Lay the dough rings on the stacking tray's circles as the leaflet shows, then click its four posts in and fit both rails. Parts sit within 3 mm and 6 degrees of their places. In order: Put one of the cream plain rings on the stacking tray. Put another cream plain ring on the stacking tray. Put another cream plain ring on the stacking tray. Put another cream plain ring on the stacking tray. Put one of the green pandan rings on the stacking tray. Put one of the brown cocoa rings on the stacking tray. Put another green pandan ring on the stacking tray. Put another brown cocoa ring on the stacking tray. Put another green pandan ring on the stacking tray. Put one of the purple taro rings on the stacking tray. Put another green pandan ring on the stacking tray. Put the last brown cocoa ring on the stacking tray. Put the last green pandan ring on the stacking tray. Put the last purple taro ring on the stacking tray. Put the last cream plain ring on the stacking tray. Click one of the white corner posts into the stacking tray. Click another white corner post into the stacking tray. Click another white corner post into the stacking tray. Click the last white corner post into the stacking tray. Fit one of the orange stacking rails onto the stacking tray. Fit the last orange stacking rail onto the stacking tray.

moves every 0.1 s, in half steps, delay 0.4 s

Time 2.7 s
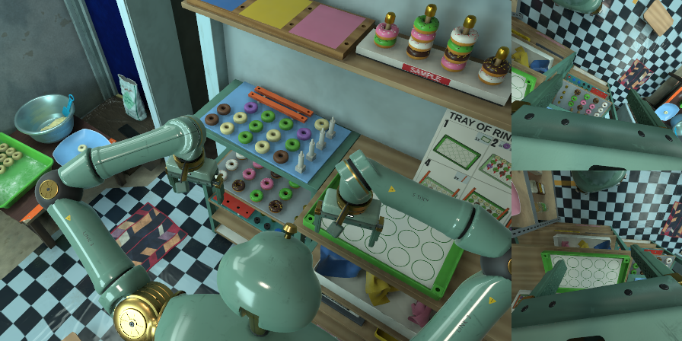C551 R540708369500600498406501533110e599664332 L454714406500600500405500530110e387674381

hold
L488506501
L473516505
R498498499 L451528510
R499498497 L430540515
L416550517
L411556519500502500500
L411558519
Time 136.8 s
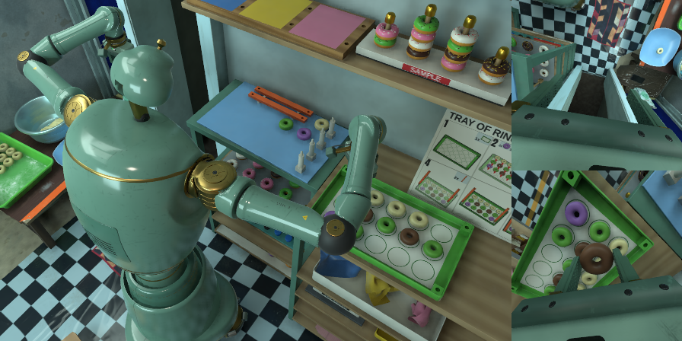C551 R562746431499600499474500597053e532706368 L370737564501600500416501555110e308700529

R532552424498502499500e474514467
R522570446e480518477
R514586471e490516489
R505592489
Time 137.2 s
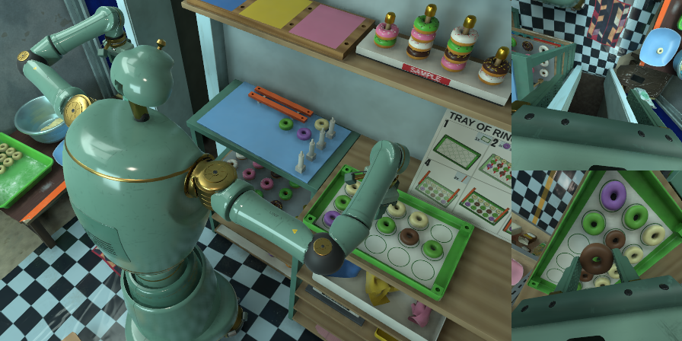C551 R572750410499600500475500597053e525706358 L370737564501600500416501555110e308700529

R500572500
R499546502
R499522502
hold
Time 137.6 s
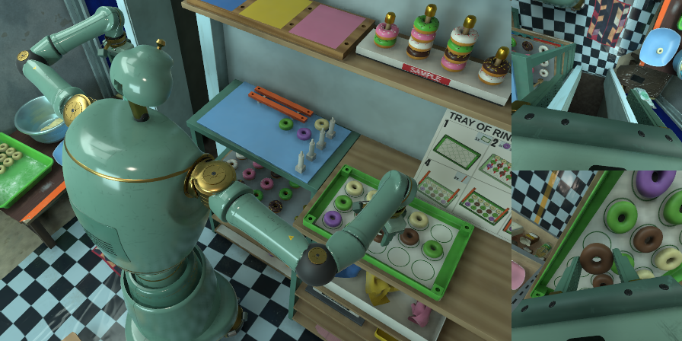C551 R575766402498600499476501597053e523709355 L370737564500600500416500555110e308700529

hold
hold
hold
hold
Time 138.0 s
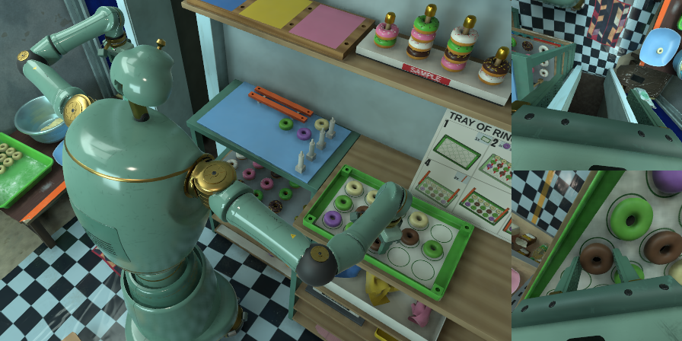C551 R575775402499600499476501597053e523709355 L370737564500600500416500555110e308700529

R499500502
R496500503
R497498501
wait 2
R500504500
R500506500500500500514
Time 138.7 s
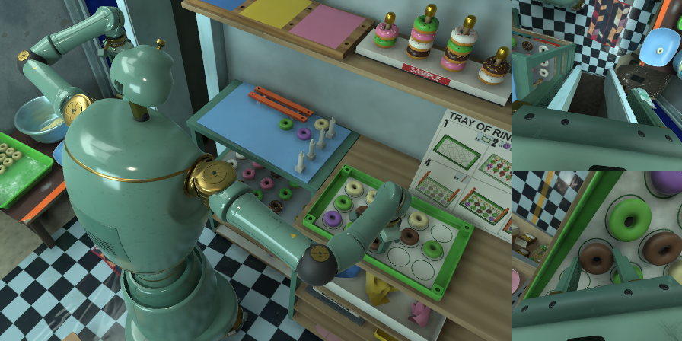C551 R575775403499600499476501597053e523709355 L370737564500600500416500555110e308700529

R500504500500500500511
hold
hold
R500496500
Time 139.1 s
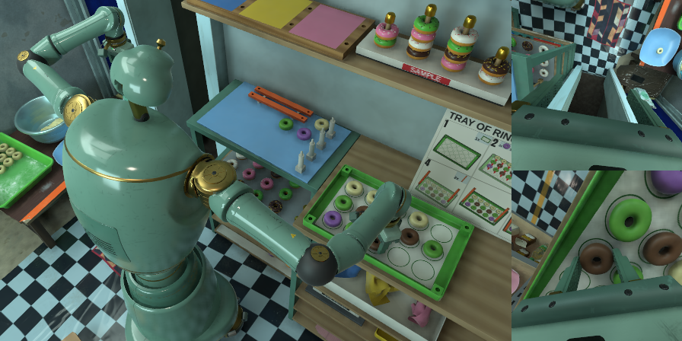C551 R575775403499600499476501597061e523709355 L370737564500600500416500555110e308700529

R499480497
R499458497
R496430505
R490408515500500500504
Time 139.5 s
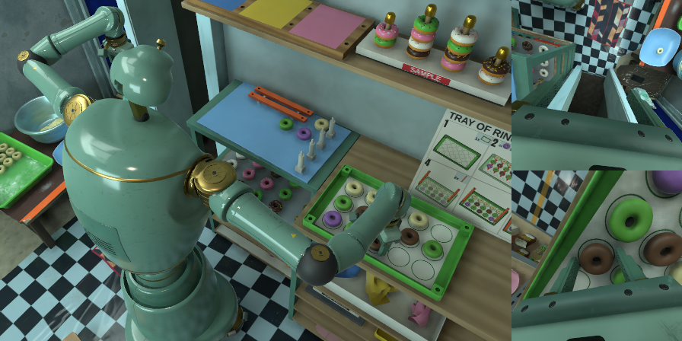C551 R575775403499600499476501597064e523709355 L370737564500600500416500555110e308700529

R483408536e515492516
R474422558e525496527
R464440578
R460460587
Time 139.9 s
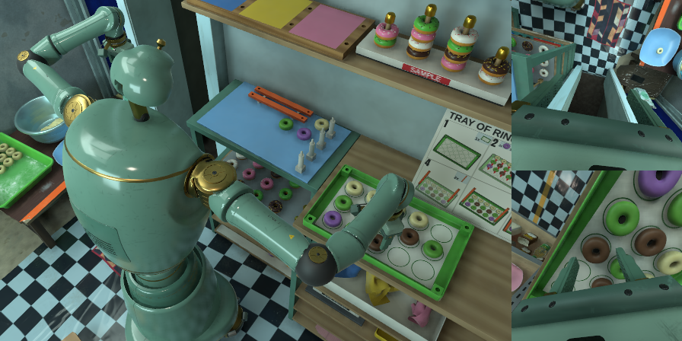C551 R574761404499600499476501597068e522708355 L370737564500600500416500555110e308700529

R455478594499498502500
R450488598
R447494596
R447494596
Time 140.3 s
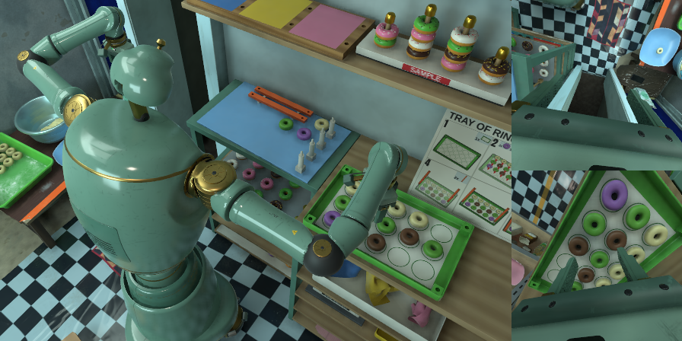C551 R568749417500600499476501597068e526707359 L370737564500600500416500555110e308700529

R449496595502498501500
R451498596
R450500598
R450500598e523488586
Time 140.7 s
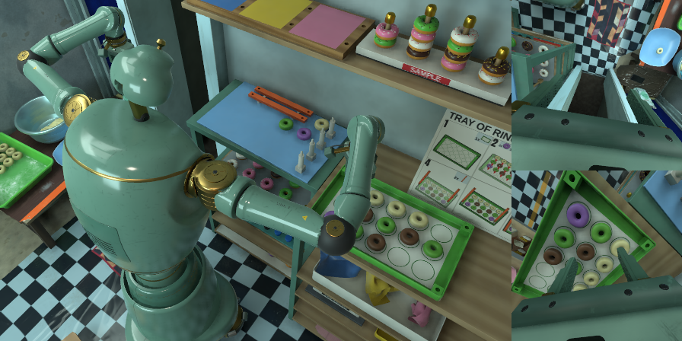C551 R557746438499600498475501597068e534705371 L370737564500600500416500555110e308700529

R450500598502498501500e517484593
R451498596e512494590
R451500596e506498598
R451502596501498498500e499494599
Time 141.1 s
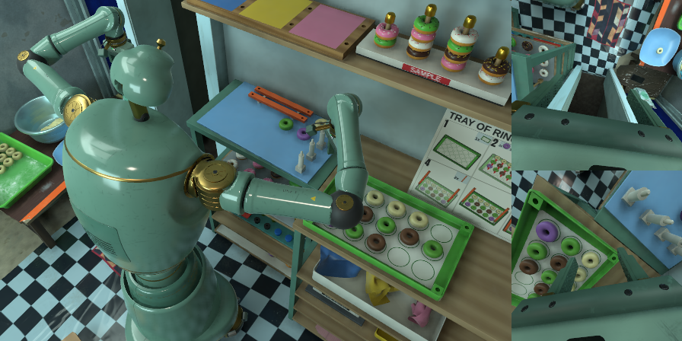C551 R545746462499600498474501597068e542704393 L370737564500600500416500555110e308700529

R451502596
R454504595
R455504594502498501500
R456508592
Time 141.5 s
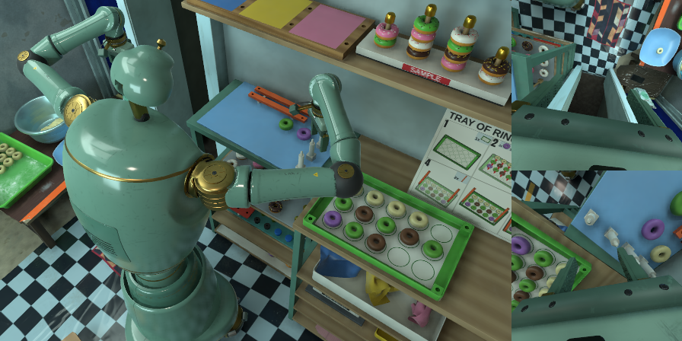C551 R535746484499600498473501596068e544703414 L370737564500600500416500555110e308700529

R457518588
R458534586
R460550583
R466560575503498499500
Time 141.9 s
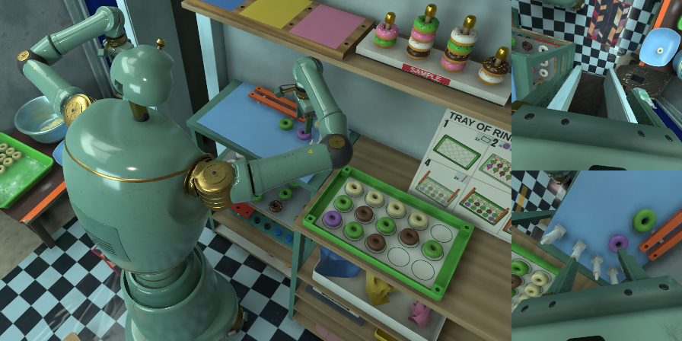C551 R524748504499600498472502596068e539701435 L370737564500600500416500555110e308700529

R477554553
R486540533
R495520515
R501506503
